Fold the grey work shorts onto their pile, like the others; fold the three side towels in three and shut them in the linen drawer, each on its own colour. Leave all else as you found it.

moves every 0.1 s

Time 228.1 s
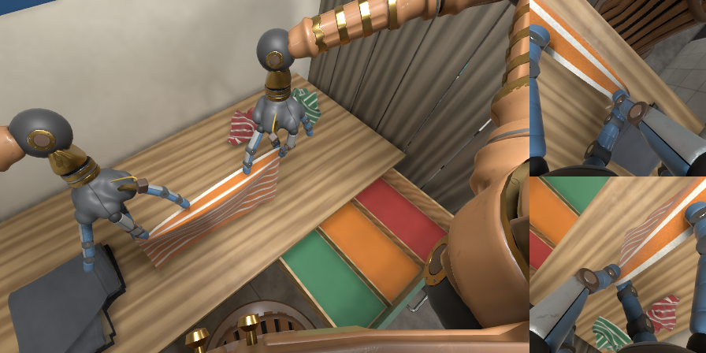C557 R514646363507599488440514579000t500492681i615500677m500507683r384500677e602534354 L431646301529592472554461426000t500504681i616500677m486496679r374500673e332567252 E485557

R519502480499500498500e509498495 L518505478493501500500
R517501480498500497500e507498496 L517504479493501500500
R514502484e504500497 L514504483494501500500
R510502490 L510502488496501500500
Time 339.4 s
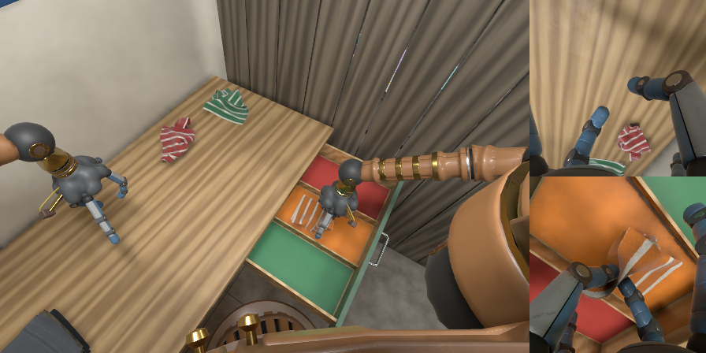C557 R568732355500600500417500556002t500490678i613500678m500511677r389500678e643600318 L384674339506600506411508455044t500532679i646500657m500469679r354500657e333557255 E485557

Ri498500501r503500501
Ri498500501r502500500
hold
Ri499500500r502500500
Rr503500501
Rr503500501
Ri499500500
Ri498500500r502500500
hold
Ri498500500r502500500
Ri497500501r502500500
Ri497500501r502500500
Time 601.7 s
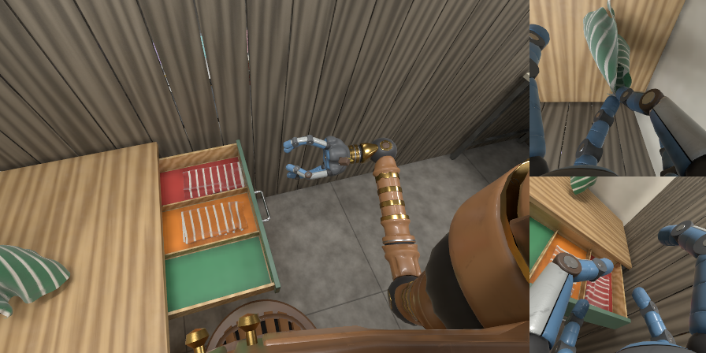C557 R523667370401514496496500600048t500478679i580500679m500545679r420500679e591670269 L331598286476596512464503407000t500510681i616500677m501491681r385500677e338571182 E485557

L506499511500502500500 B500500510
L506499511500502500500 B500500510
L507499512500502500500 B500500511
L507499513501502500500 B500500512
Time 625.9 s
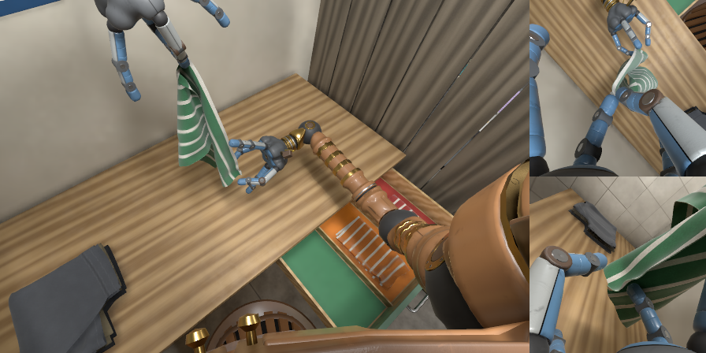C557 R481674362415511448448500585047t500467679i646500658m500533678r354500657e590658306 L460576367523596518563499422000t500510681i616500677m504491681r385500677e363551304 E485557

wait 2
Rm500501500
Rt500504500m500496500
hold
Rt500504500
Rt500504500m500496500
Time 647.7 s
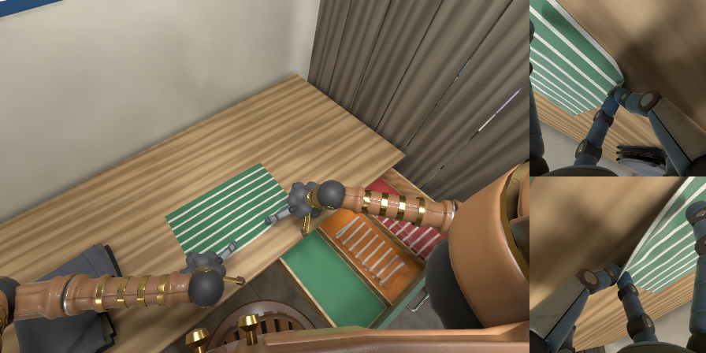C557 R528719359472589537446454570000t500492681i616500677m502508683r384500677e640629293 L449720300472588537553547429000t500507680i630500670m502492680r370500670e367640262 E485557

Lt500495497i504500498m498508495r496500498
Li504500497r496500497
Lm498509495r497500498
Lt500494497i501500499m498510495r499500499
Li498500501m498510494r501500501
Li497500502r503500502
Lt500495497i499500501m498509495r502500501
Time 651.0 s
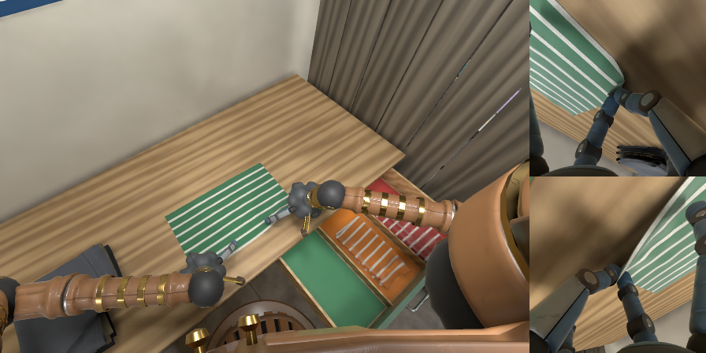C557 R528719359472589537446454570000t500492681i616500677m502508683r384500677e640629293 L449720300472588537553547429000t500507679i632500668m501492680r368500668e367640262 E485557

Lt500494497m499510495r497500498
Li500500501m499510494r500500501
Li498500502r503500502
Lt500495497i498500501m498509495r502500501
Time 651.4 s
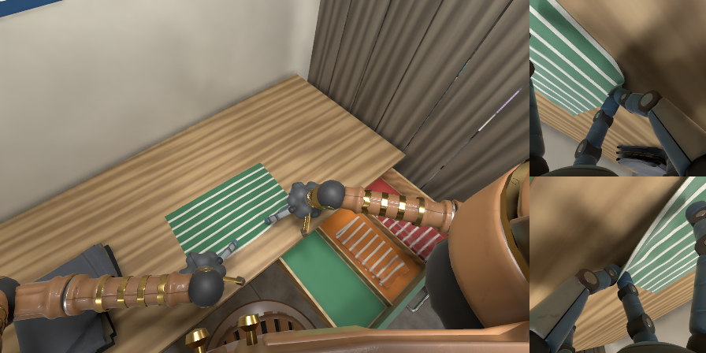C557 R528719359472589537446454570000t500492681i616500677m502508683r384500677e640629293 L449720300472588537553547429000t500507679i633500668m502492680r368500668e367640262 E485557

Li501500499r500500499
Lt500494497i501500499r498500499
Li499500500m499510495r499500500
Lr501500501
Lt500496497i501500500m499508495r501500500
Li504500498m498508496r498500498
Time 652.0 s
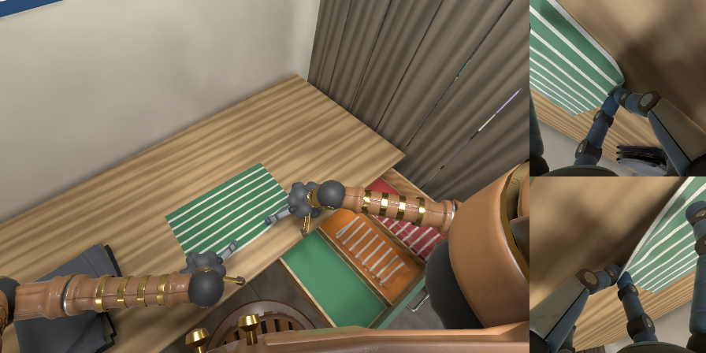C557 R528719359472589537446454570000t500492681i616500677m502508683r384500677e640629293 L449720300472588537553547429000t500507679i633500668m502492680r367500668e367640262 E485557

Lt500495497i504500498m498509495r496500497
Lt500492496i499500500m499512493r500500501
Li498500502r506500504
Lt500493497i497500502m499511494
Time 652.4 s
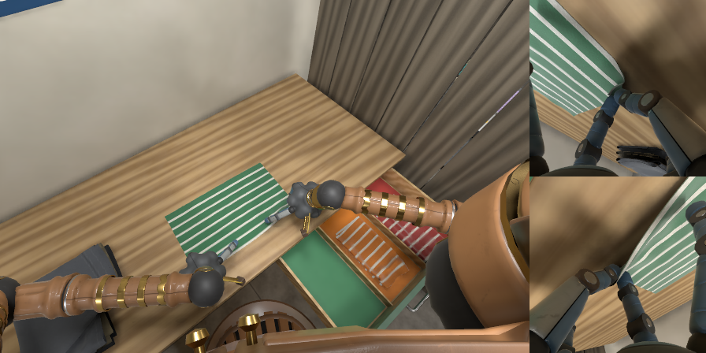C557 R528719359472589537446454570000t500492681i616500677m502508683r384500677e640629293 L449720300472588537553547429000t500507679i634500667m502492680r366500668e367640262 E485557

Lt500494497i497500502m498509495r502500501
Lt500495497i500500499m498508495r499500499
Lt500496498i502500498m499507496r495500497
Li504500497m499508496r494500496
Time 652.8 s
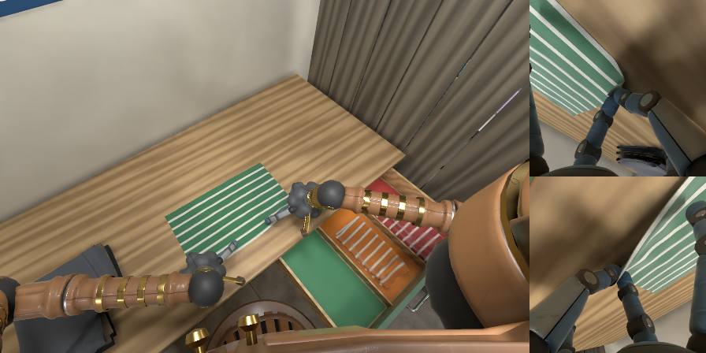C557 R528719359472589537446454570000t500492681i616500677m502508683r384500677e640629293 L449720300472588537553547429000t500507679i633500667m501491680r369500669e367640262 E485557

Lt500495497m499510495r496500497
Lm499508495
Lt500496498i502500499m499508496r498500499
Lt500495497m499509495
Lt500494497i498500501m499510495r502500501
Lt500495497i498500501m499509495r501500501
Lr501500501
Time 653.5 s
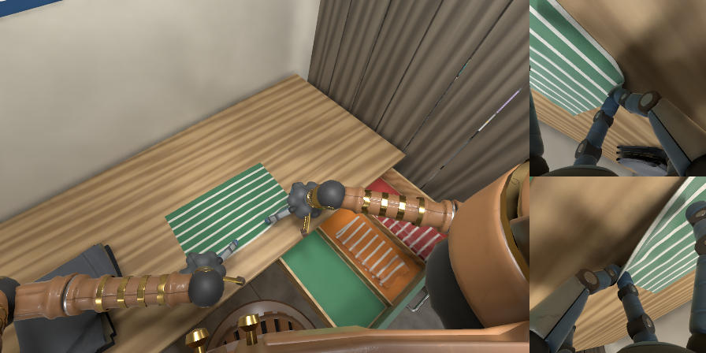C557 R528719359472589537446454570000t500492681i616500677m502508683r384500677e640629293 L449720300472588537553547429000t500507679i635500666m501492680r365500666e367640262 E485557

hold
Lt500494497m499510495r499500499
Li499500501
Li498500502r500500499
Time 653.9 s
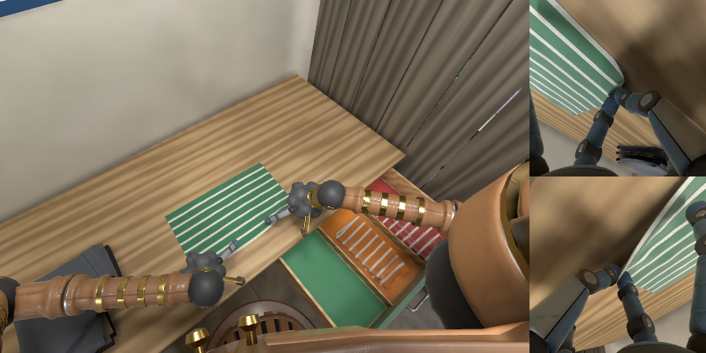C557 R528719359472589537446454570000t500492681i616500677m502508683r384500677e640629293 L449720300472588537553547429000t500507679i635500666m501492680r363500665e367640262 E485557

Lt500495497i499500501m499508495r501500501
Li501500499
Li502500498r499500500
Lt500494497m499510495r499500499
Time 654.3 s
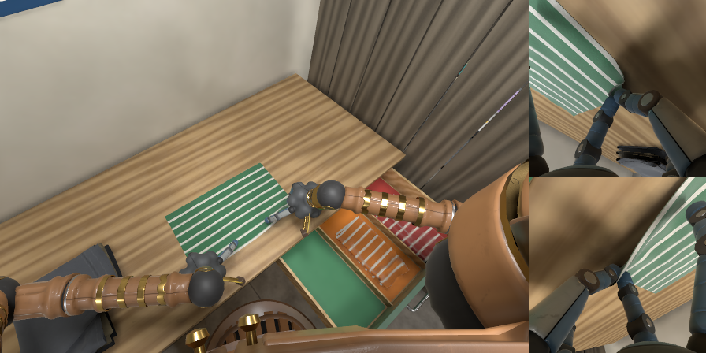C557 R528719359472589537446454570000t500492681i616500677m502508683r384500677e640629293 L449720300472588537553547429000t500507679i635500666m501492680r363500665e367640262 E485557

Li498500501m499511494r498500499
Li495500503r500500499
Lt500495497i497500502m499508495r498500498
Li501500500r500500499
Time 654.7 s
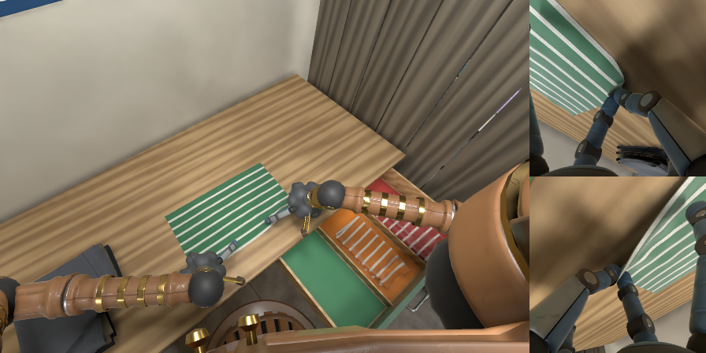C557 R528719359472589537446454570000t500492681i616500677m502508683r384500677e640629293 L449720300472588537553547429000t500506679i633500667m501491680r363500665e367640262 E485557

Li503500498m499509495r501500501
Lt500493496i501500500m499512493r504500503
Li495500503r507500505
Li493500505r507500505
Li494500504m499512493r507500504
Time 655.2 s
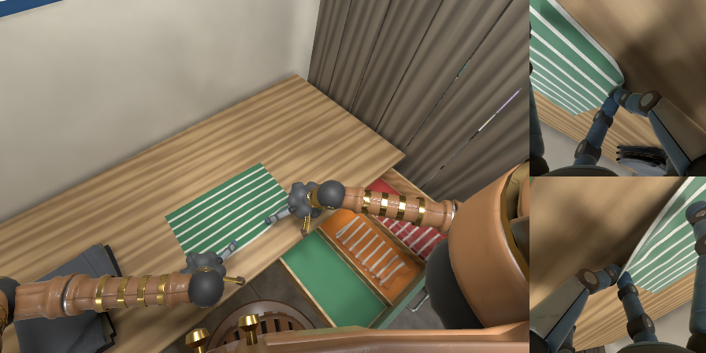C557 R528719359472589537446454570000t500492681i616500677m502508683r384500677e640629293 L449720300472588537553547429000t500506679i630500669m501492680r369500669e367640262 E485557

Li494500503r505500503
Li496500502r504500502
Li496500502r504500502
Li497500501r504500502
Lt500493496
Li499500501
hold
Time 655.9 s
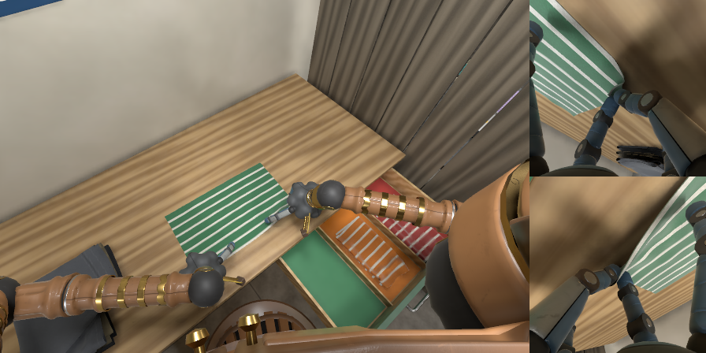C557 R528719359472589537446454570000t500492681i616500677m502508683r384500677e640629293 L449720300472588537553547429000t500506679i623500674m501492680r377500674e367640262 E485557

hold
Li499500500
Li499500500
Lr501500501
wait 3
Rt500511493i502500499m498482491r498500499 L499499497
R499498499t500501497i513500493m498494496r487500493 L498499495
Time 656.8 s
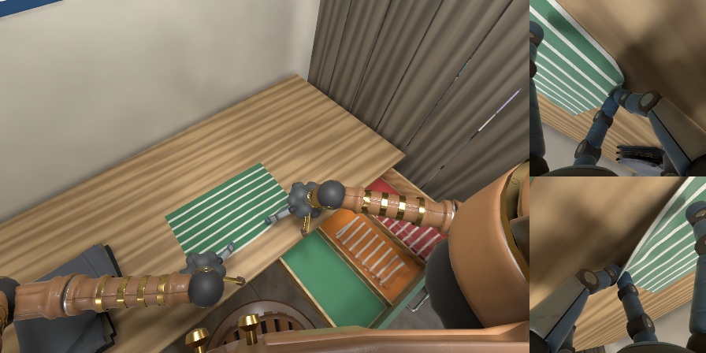C557 R528719359472589537446454570000t500492681i616500677m502508683r384500677e640629293 L449719300472588537553547429000t500506679i621500674m501492680r378500675e367640262 E485557

R499497499t500488499i517500491m498510497r476500485 L497499495
R499497498t500486498i522500486m498514497r478500486 L497499495
Rt500484499i518500487m498517494r485500489 L498499496
R500499499t500492499i513500490m499515498r491500493
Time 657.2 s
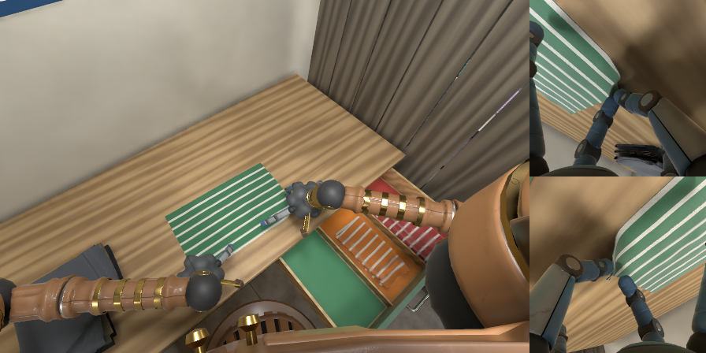C557 R528718359472589537446454570020t500477679i639500663m500517678r360500662e640629293 L448719298472588537553547429000t500506679i621500674m501492680r378500675e366639261 E485557

Rt500498500m500508501r494500495
hold
Rm500501501
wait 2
L500500500
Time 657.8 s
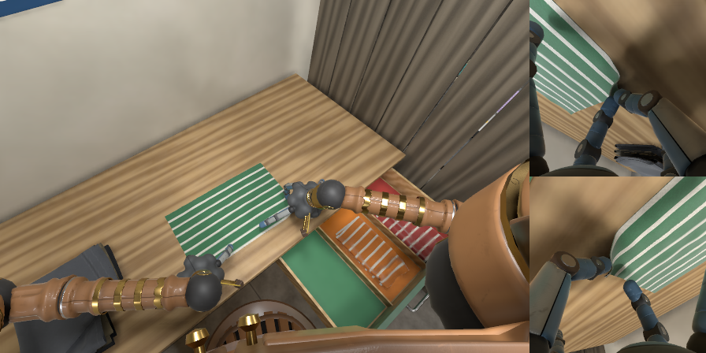C557 R528718359472589537446454570030t500475679i646500657m500525679r354500658e640629293 L448719298472588537553547429000t500506679i621500674m501492680r378500675e366639261 E485557

hold
Lt500491495i498500501m499517493r502500500
Li496500502r502500501
Li496500502m499516492r504500502
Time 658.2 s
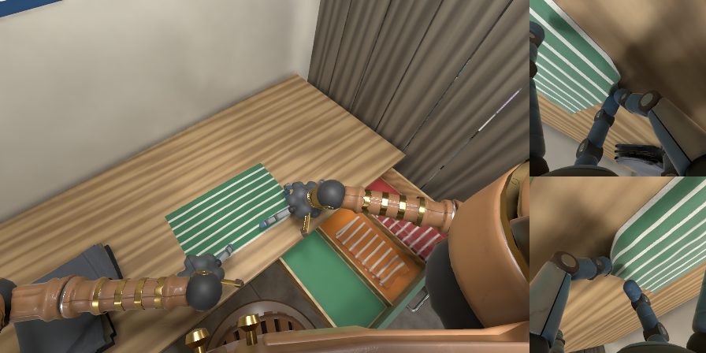C557 R528718359472589537446454570030t500475679i646500658m500525679r354500657e640629293 L448719299472588537553547429000t500507680i620500675m501493681r380500675e366639261 E485557

Li496500502
Lm499515491r503500501
R500498499t500497500m500503500 L499499498i499500500m499514492
R501494498t500491500m500509500 L497497494t500501498i508500496m499503496r492500496e497495505
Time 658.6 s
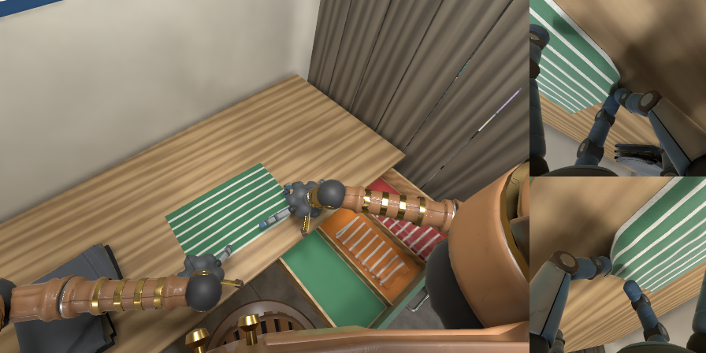C557 R528718359472589537446454570034t500473679i646500658m500526679r354500658e640629293 L448719298472588537553547429000t500507680i616500676m501493681r383500677e366639261 E485557

R501491496t500489500m500511500 L496495490t500518500i521500488m499482500r483500491e496489514
R502490495 L498496491t500529501i522500487m499471498r474500483e500478537
R502490496 L498497495t500522500i516500489m499472500r479500485e506471553
Rm500502500 L499498499t500513499i512500491e506480537
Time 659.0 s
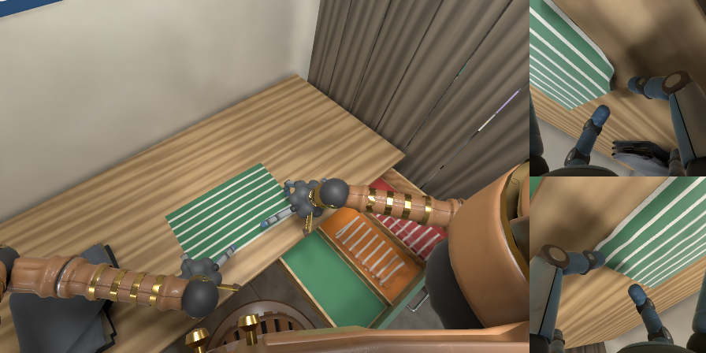C557 R529714358472589537446454570053t500463679i646500658m500536679r354500657e642627293 L447717296472588538553547429046t500534679i640500663m500468679r357500660e366630276 E485557

hold
R499498498 L500499499500500500500
R499498498501500500500 Lr499500499
hold
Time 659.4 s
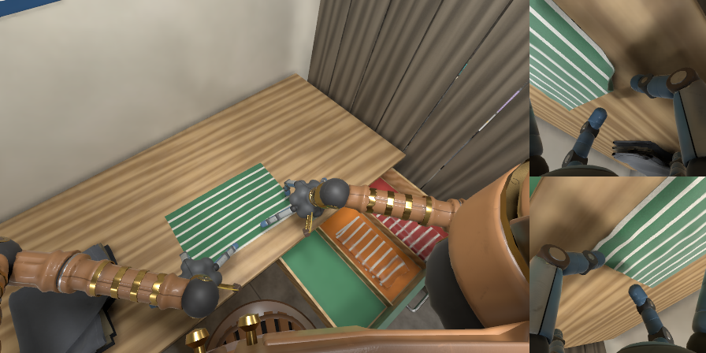C557 R529714358472588537446453570053t500463679i646500658m500536679r354500657e642627292 L447717295472588538553547429054t500537679i646500658m500464679r354500658e367629279 E485557

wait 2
R499499499
R499499499
R499499499 L499499499
hold
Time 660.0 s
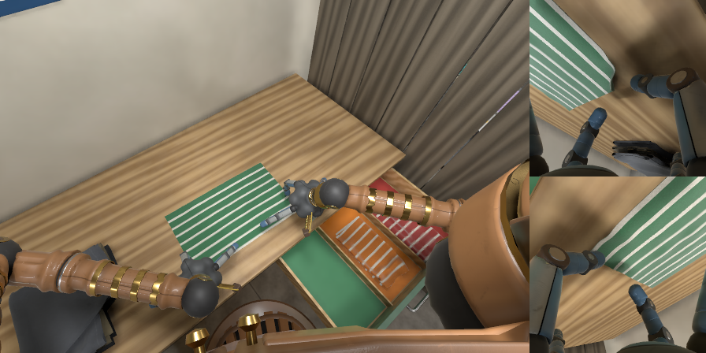C557 R529714358472588537446453570053t500463679i646500658m500536679r354500657e642627292 L447717295472588538553547429054t500537679i646500658m500463679r354500657e367629279 E485557

hold
R499498499 L499499499m500501500
R499494499499499498500 L498493501497502499500t500494500m500507500
R500489498497497496500 L496486503494504498500t500488500m500512500
R499485497496494494500 L494482505491507497500t500488500m500513500
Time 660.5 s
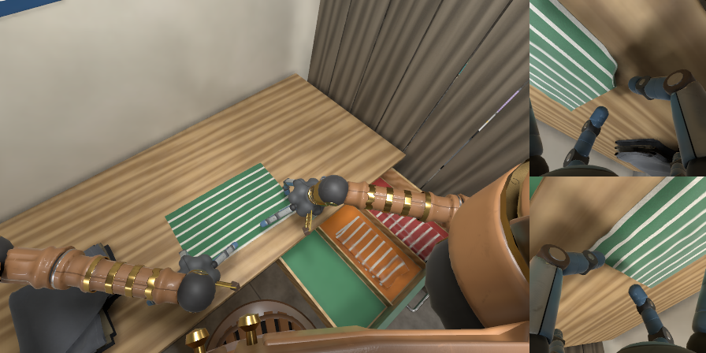C557 R529711358473590535443456570053t500463679i646500658m500537679r354500657e642625296 L446714296474590534551543426042t500531679i646500658m500469679r354500657e364625279 E485557

R498484496495492492500 L493481507489510497500t500488500m500513500
R497485496496491492500 L494484507489513498500t500488500m500513499e484462513
R496488496497490493500 L496490507491515498500t500497499m500504498e489463515
R496490495497489494500 L499494508492516498500t500495497i498500501m500508496r503500503e492467515
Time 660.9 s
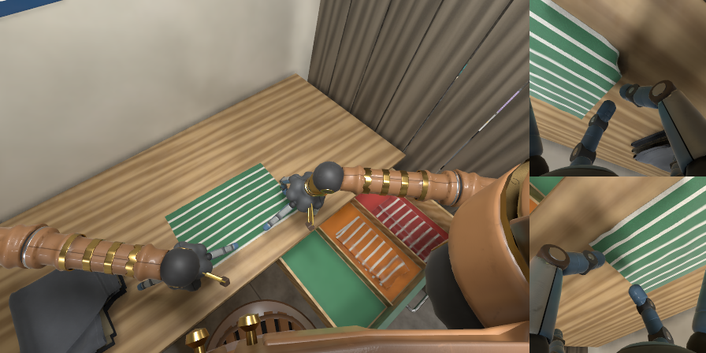C557 R528706356480594526430467563054t500463679i646500658m500537679r354500657e640617309 L444708299483595524536529411014t500517679i646500658m500483679r354500657e358610284 E485557

R495491494497489494500 L501496508492516498500t500496500i500500499m500504500r501500500e496470516
R494492494497489494500 L502496507492516498500t500498500i500500499m500503500r501500501
R493493495497489494500 L502496507492516499500t500497498i497500503m500505497r502500502
R494494494497489494500 L502497507492516499500t500498501i502500499m500501501r497500497
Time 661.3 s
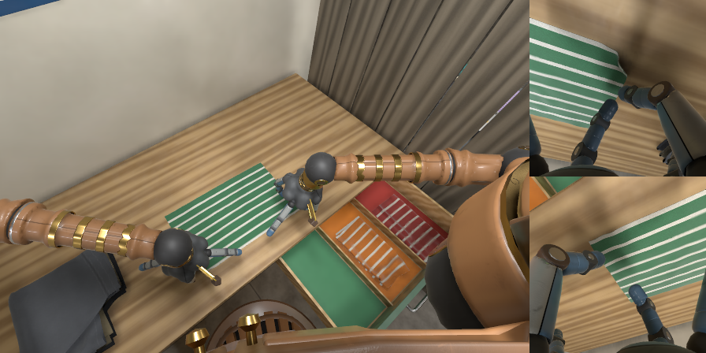C557 R526702354485597519417477551054t500463679i646500658m500537679r354500657e636609321 L445706303489598516513517402006t500514677i644500658m500488677r357500661e357597292 E485557

R494494494497489494500 L502499507493516498500t500499500i501500500m500502500r497500498
R493494495497489494500 L502501506493516497500t500497499i496500504m500505498r501500500e504476514
R492495494497488495500 L502505505493516497500t500500501i500500499m500499500r498500498e506478514
R491495494498487495500 L502513505494516497500t500498500i500500499m500502499r499500500e507486512
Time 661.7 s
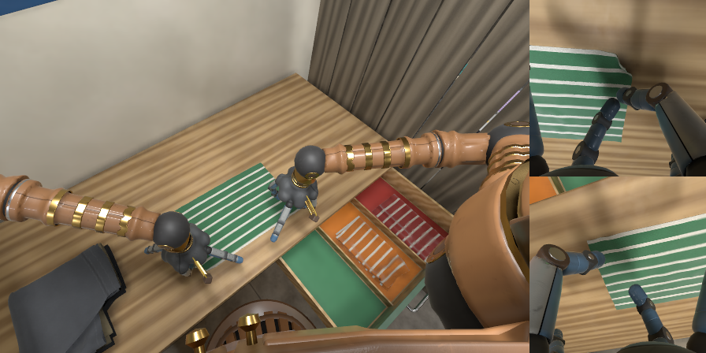C557 R523700351490599512408486536054t500463679i646500658m500537679r354500657e630603331 L447707306495600507488506401001t500512677i642500661m500491676r357500660e359587298 E485557

R490496493498487496500 L502521504495515497500t500501502i504500497m500496503r497500498e508495511
R489497492497486496500 L501526501496512497500r499500499e508504508
R488497492497486496500 L500527498497507498500t500501501
R489497492498489497500e482490517 L501522498499503499500
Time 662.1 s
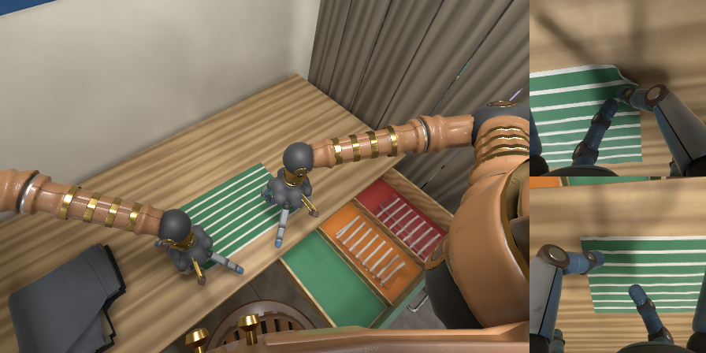C557 R518698348495600507401494516054t500463679i646500658m500537679r354500657e622598340 L447718306499600501470501405005t500512679i646500657m500488679r355500658e363588301 E485557

R493498493499492498500 L501516499
R497499496 L500507499500500500500
R499500498500499500500
L500499499
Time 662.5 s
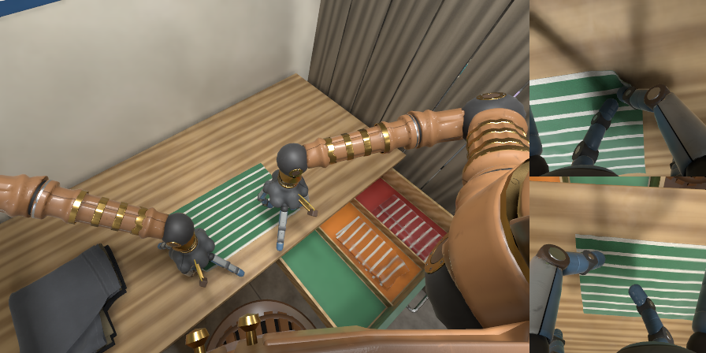C557 R516699346496600506400496508054t500463679i646500658m500537679r354500657e619597343 L448723306500600500469500405005t500512679i646500657m500487679r354500658e364592301 E485557

hold
L500500500
R500499499 L500502500498500500500e501503500
L500503500497500501500e502506500
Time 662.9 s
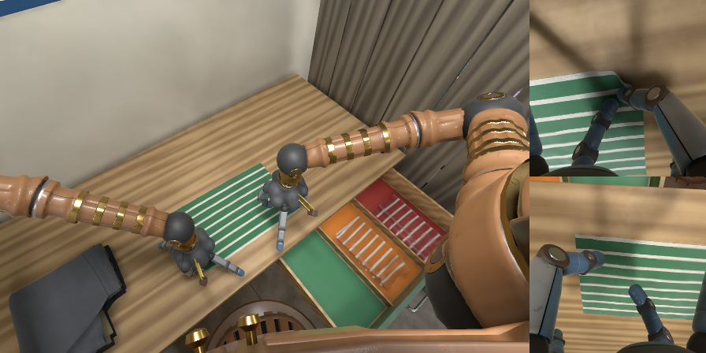C557 R516698346496600506400495508054t500463679i646500658m500537679r354500657e619597343 L448723307499600498469498405005t500512679i646500657m500487679r354500658e364592301 E485557

L500502500498500501500e502505500
hold
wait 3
L500500499
L500501499
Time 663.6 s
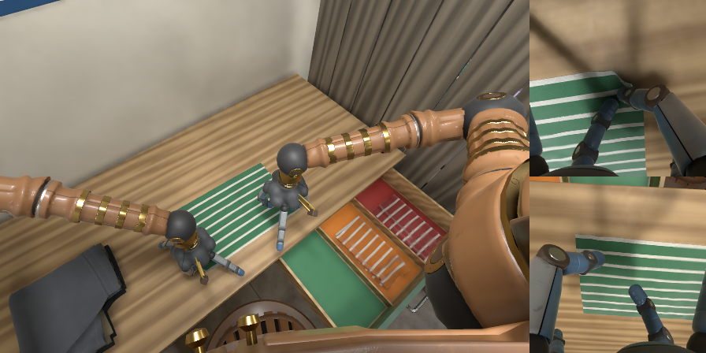C557 R516698346496600506400495508054t500463679i646500658m500537679r354500657e619597343 L448724307499600497469497405005t500512679i646500657m500487679r354500658e364594301 E485557

hold
L500500499
L500501499
hold
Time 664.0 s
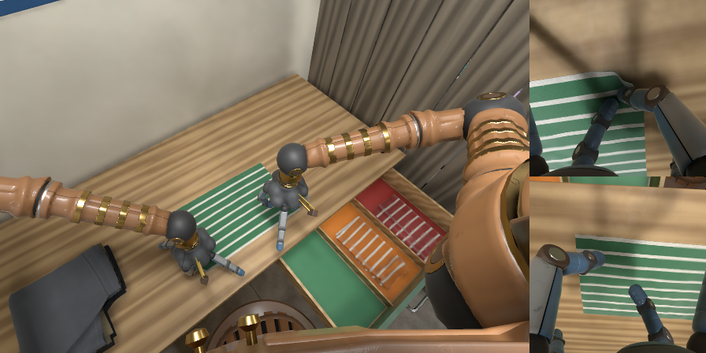C557 R516698346496600506400495508054t500463679i646500658m500537679r354500657e619597343 L448724307499600497469497405005t500512679i646500657m500488679r354500658e364594301 E485557

hold
L500500498t500502499m500497500
L499500496t500508500m500490500
L498501494t500513500m500483500
L498500493t500515500m500479499
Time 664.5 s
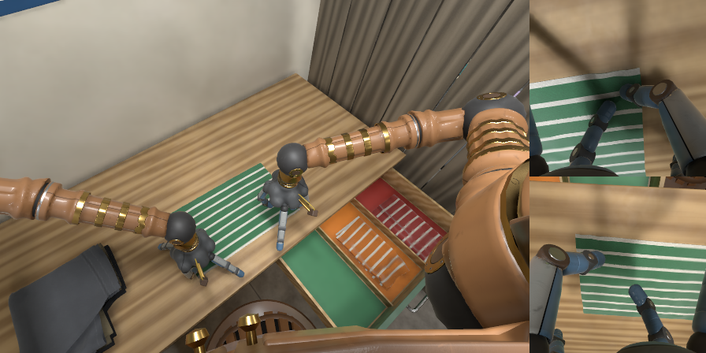C557 R516698346496600506400495508054t500463679i646500658m500537679r354500657e619597343 L448725306499600497469497405019t500519679i646500657m500481678r354500658e364594300 E485557

L498500493t500511500m500480500
L498501494t500508500m500491501
L499501494t500503500m500501501
L499501495t500497500i499500501m500500501r501500501
